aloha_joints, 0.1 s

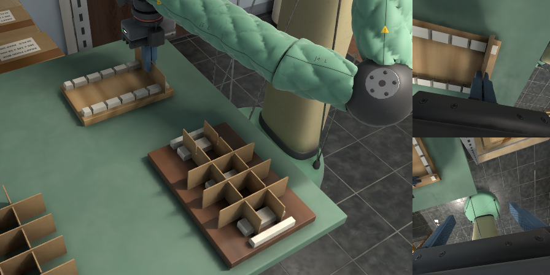R joints 62 42 -80 144 -110 101 -81, 420 -82 239, 0 0 -100, 0 -100 0, 110. L joints 32 45 -62 126 49 -96 -19, 522 150 53, 0 -1 -100, -100 -5 0, 1. Torso joints 813. Camera 887 974 696, -39 -60 -70, -87 50 6
[0.561, 0.787, -1.085, 2.193, 0.851, -1.682, -0.334, 0.01, 1.074, 0.725, -1.393, 2.515, -1.926, 1.771, -1.422, 1.00, 0.813]

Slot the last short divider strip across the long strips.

[0.563, 0.786, -1.083, 2.196, 0.854, -1.686, -0.331, 0.00, 1.074, 0.725, -1.393, 2.515, -1.926, 1.771, -1.422, 1.00, 0.813]
